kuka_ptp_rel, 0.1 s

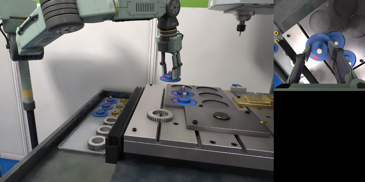R joints 44 108 -84 92 -69 81 -6, 785 90 941, 13 21 -97, 82 -57 -1, 45. Torso joints 604. Base. Camera 774 -747 1111, -14 95 -29, 99 16 4

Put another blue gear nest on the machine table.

PTP_REL {A1 -2.64, A2 0.27, A3 -1.83, A4 -4.99, A5 -0.79, A6 0.10, A7 3.21}
GRIP(34.4)
